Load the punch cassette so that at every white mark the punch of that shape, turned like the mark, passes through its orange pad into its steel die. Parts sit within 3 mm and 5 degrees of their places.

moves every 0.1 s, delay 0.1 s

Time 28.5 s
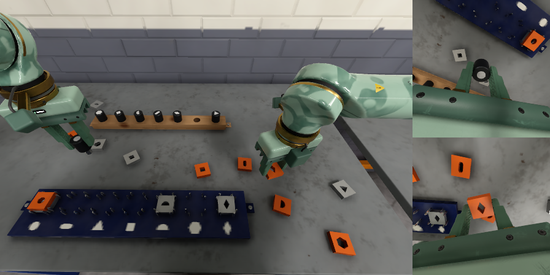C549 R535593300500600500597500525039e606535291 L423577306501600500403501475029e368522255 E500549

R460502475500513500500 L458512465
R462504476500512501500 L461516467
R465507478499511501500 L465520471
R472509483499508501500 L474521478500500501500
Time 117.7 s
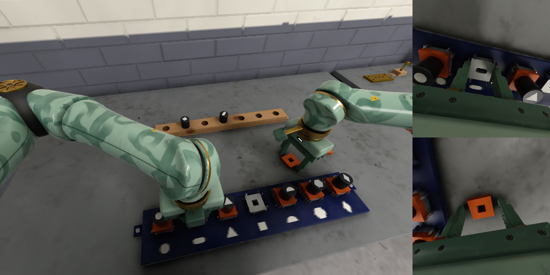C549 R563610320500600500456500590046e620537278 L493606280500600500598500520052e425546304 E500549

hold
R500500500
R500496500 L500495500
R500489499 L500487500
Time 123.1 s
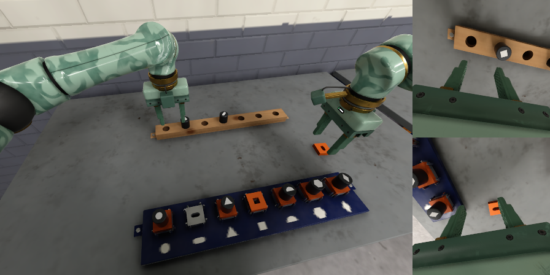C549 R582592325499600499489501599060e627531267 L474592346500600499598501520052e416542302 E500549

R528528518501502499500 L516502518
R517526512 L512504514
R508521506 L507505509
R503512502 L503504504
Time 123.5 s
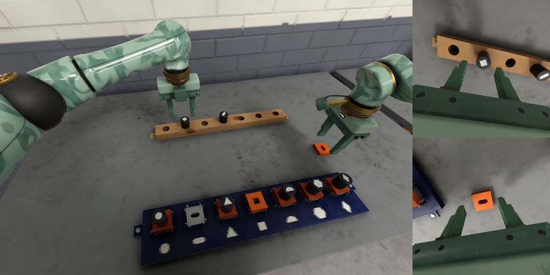C549 R592603332500600500491500600060e627535268 L480593353499600499598501520052e427543305 E500549

R501504500500500500500
hold
hold
R499503500 L499502500
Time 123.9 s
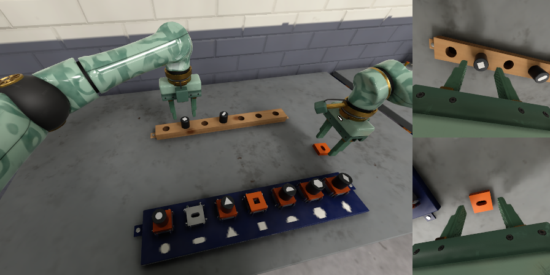C549 R593605333500600500491500600060e626536269 L480594354500600500598500520052e428544305 E500549

R500506500 L499506500
R500508500 L499512500
R500509499 L500517500
R500508499 L500516499
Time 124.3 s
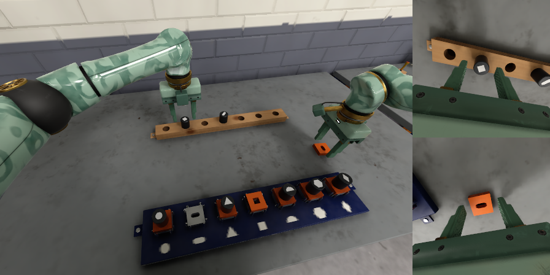C549 R593608333500600500491500600060e626537269 L480598354500600500598501520052e428545305 E500549

R500506499 L500512499
Re500497500 L500506500
R500500500
hold
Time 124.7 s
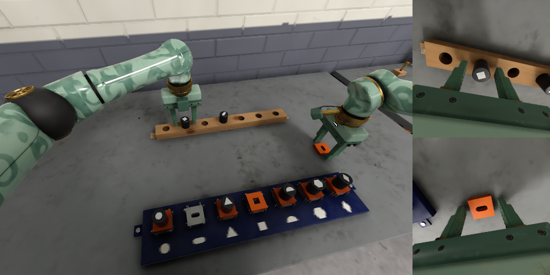C549 R593610332500600500491500600060e626538269 L480602354500600500598500520052e429549304 E500549

hold
R500499499500500500469 L500499499500500499467
hold
L499500499500500500500
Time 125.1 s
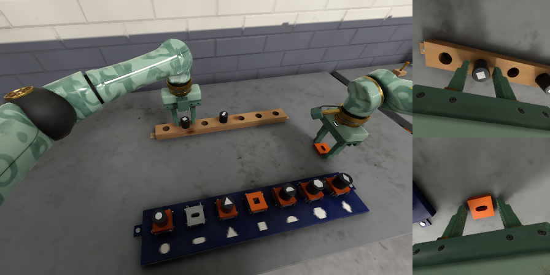C549 R593610332500600500491500600039e626537269 L480602354501600500598500520029e428549304 E500549

hold
L499499499
L500492499
R500498500 L500483499
R500496499 L503473496500501500500
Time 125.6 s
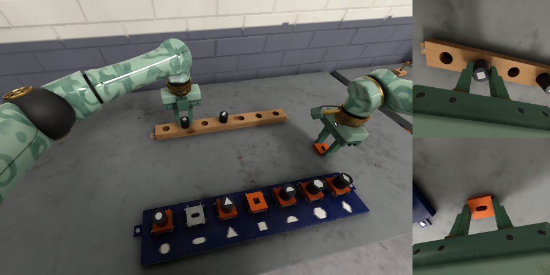C549 R593610332500600500491500600039e626537269 L480601354500600500598500520029e428548304 E500549

R500495499 L507466489500502500500
R500494499 L516468476500505500500
R500494499 L525475465500508500500
R500494499 L529483459500509500500
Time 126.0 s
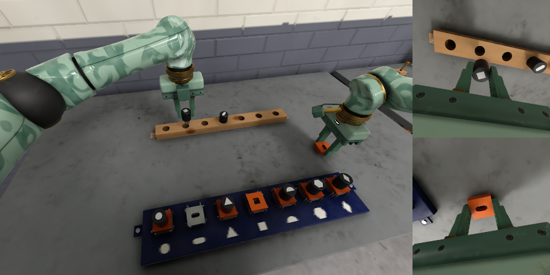C549 R593608333500600500491500600039e626537269 L484589349500600500599500516029e427541305 E500549

R500494500 L531486456500510500500
R499494500 L531490456499510500500
R499494499 L532493455499510500500
R500494499 L532496455499510500500
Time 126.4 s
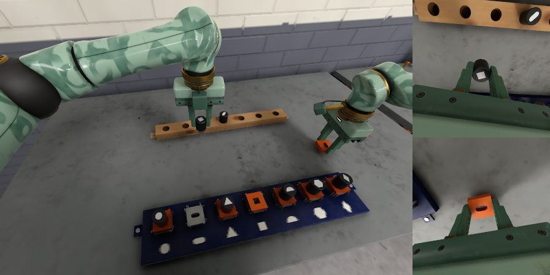C549 R593606333500600500491500600039e626536269 L497583332500600501600500502029e430536305 E500549

R500494499 L532497454499510500500
R500494499 L532499455500510500500
R500494500 L531501456500510500500
R500493500 L531503456500509500500
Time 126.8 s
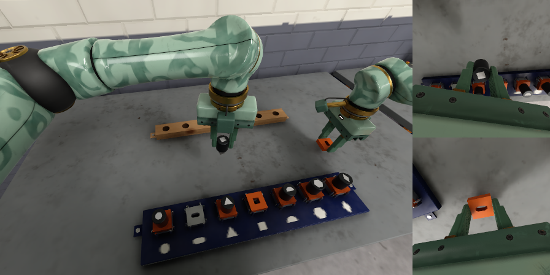C549 R593603332500600500491500600039e626535269 L511582313500600501599500487029e439534306 E500549

R500493499 L531506457499509500500
R500495499 L528510461499509500500
R500496499 L524513466500508500500
R499496500 L516514476500505499500
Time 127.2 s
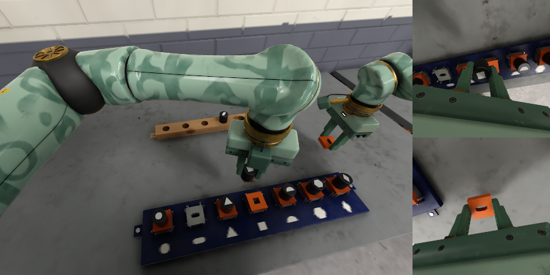C549 R593601332500600500491500600039e626534268 L524585295499600500596501474029e453534304 E500549

R499496500 L509514486500503499500
L504508494
L501502497
hold
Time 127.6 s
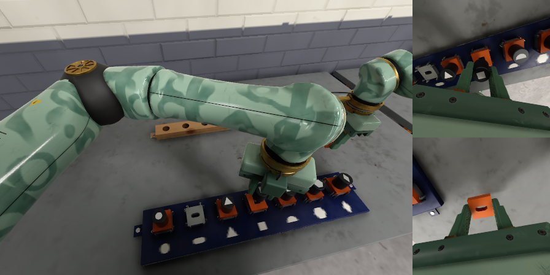C549 R593600333500600500491500600039e626534268 L529591288500600500595500468029e459538303 E500549

hold
L500500500
L501502501
L501505500
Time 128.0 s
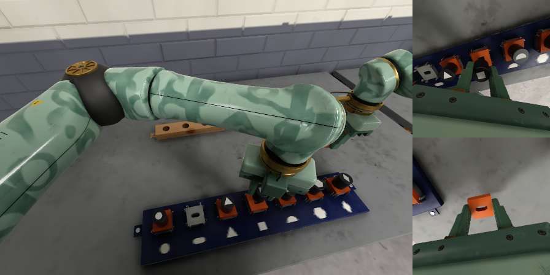C549 R593600333500600500491500600039e626534268 L529591288500600500595500468029e459538303 E500549

L500509500
L500511499
L500511499e499513500
L500509500
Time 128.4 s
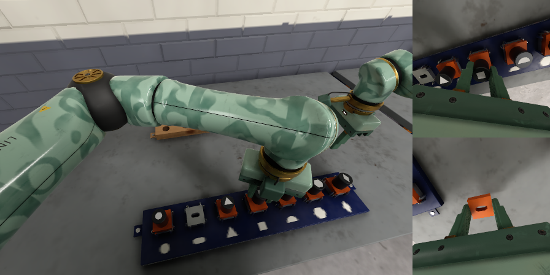C549 R593600333500600500491500600039e626534268 L529596288500600500595500468029e459541303 E500549

L500507500
hold
hold
hold
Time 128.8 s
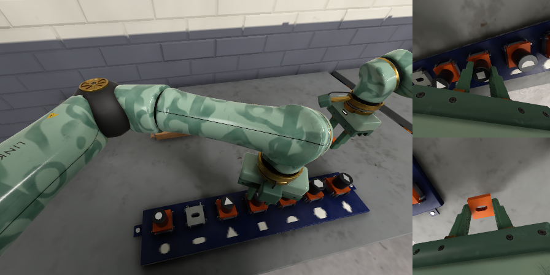C549 R593600333500600500491500600039e626534268 L529598288500600500595500468029e459544303 E500549

L500500500500500500531
hold
hold
hold
R498494498 L499495499
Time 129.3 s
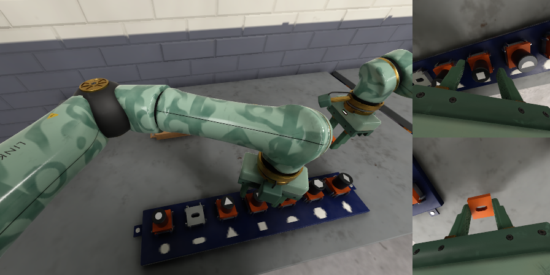C549 R593600333500600500491500600039e626534268 L529598288500600500595500468060e459545303 E500549

R495484497500502500500 L499487499
R487475493500506500500 L497478501
R476470487500510500500 L493470503
R467471482500513500500 L481470508
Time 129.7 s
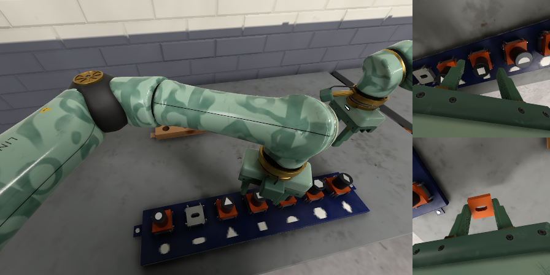C549 R589592330500600500497500600039e626530268 L528592288500600500595500468060e457538304 E500549

R460474479500516500500 L466476516
R456479478500518500500 L456484522
R455483477500519500500 L452489525
R455487476499518501500 L451494525
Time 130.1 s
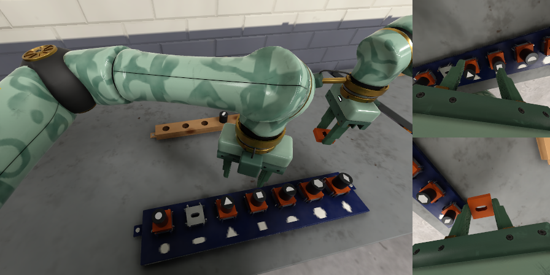C549 R574583323500600501518499598039e625528270 L516583294501600500595500468060e445533305 E500549

R456490476499518501500 L452497524
R456493476500518501500e483494519 L451499525e453509494
R455494476500519501500 L450500526
R455495476500519501500 L451502525
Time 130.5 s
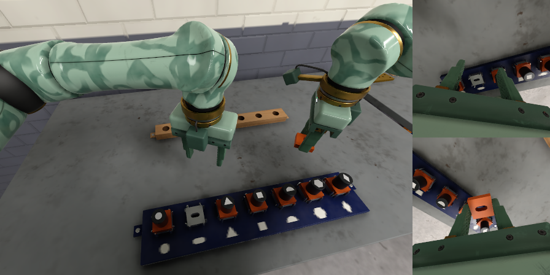C549 R555578312501600501544499590039e619525277 L495581305501600500595499468060e424535304 E500549

R455498476499518501500 L451503525
R455500477499518501500 L451505525
R455502477500518501500 L451506525501500500500
R455504477500518501500 L452507524
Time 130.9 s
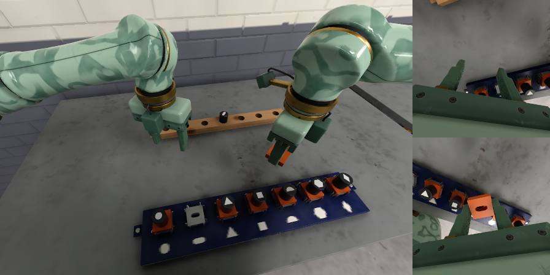C549 R536577302501600500567499574039e607525288 L474582316500600500595500468060e405539298 E500549

R455505476500519501500 L452508524
R455507476499519501500 L453510524
R455511477499518502500 L453511524
R455515477500518502500 L453513524
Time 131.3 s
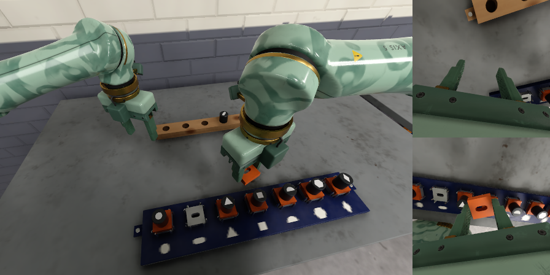C549 R517580292501600500585499553039e589528299 L454586326501600500595499468060e393544290 E500549

R456519477500518501500 L454515524
R460523479500516501500 L457518522
R467527483500513501500 L463520519
R477528487499510501500 L472520515
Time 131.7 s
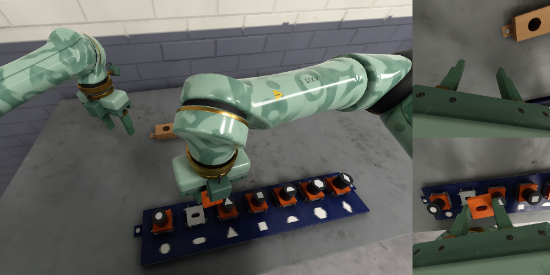C549 R499587283501600500596499529039e569535305 L434593336500600499595499468060e386550284 E500549

R489525493 L483518509
R496518498 L492514505
hold
R500502499
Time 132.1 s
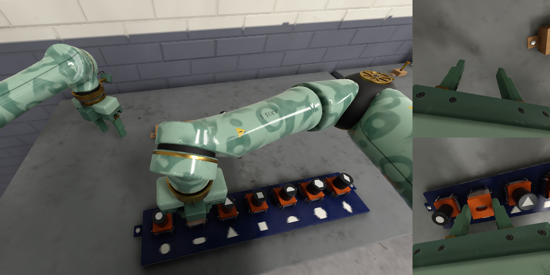C549 R493598279500600500598500521039e561543305 L425601341500600500595500468060e385555282 E500549

hold
hold
hold
R501501500 L500500499
R501504500
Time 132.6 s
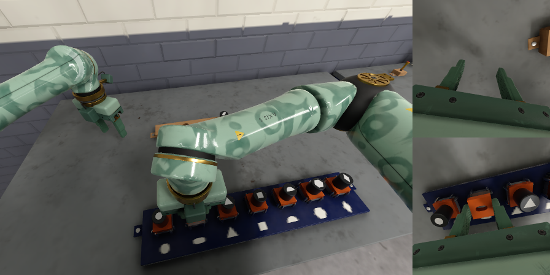C549 R493599279500600500598500521039e561544305 L425601341500600500595500468060e385555282 E500549

R501509499
R500512499
R500508500
hold
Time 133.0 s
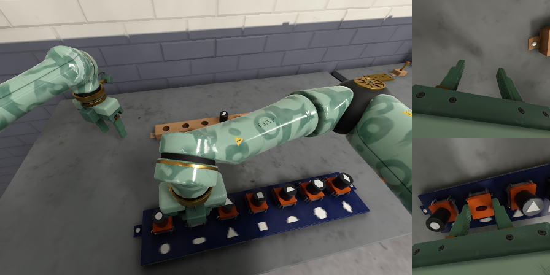C549 R493602279500600500598500521039e562546305 L425601341500600500595500468060e385555282 E500549

R500500499
hold
R500500499501500500513
hold
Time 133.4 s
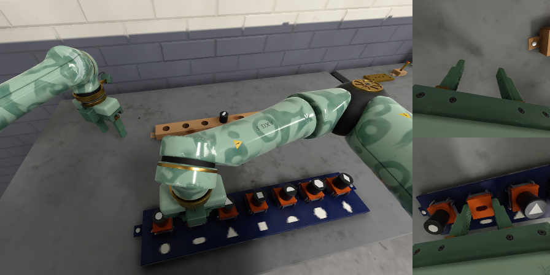C549 R493603279500600500598500521044e561546305 L425601341500600500595500468060e385555282 E500549

R500499500
hold
R500498500
R500492499
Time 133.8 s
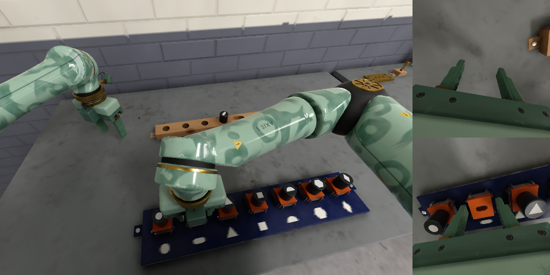C549 R493603279500600500598500521052e561546305 L425601341500600500595500468060e385555282 E500549

R501484501
R503478510
R506475521
R509477533
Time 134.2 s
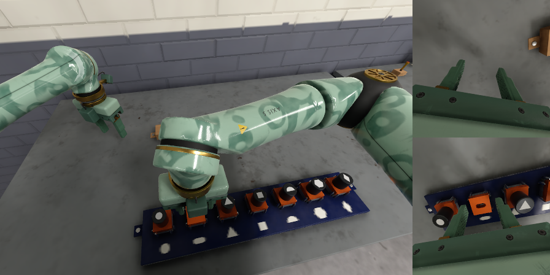C549 R494596282500600500598500521052e563542306 L425601341500600500595500468060e385555282 E500549

R512480543
R513485547
R513488548
R514491549500501499500
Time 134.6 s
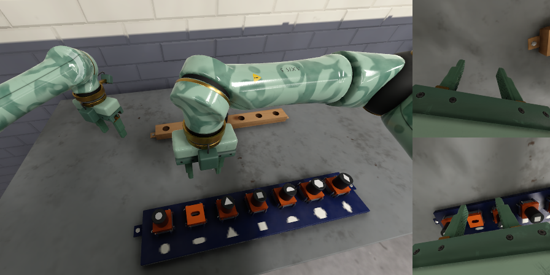C549 R498588301499600500598501521052e571534305 L425601341500600500595500468060e385555282 E500549

R514493549
R514495551
R514497551
R513499551
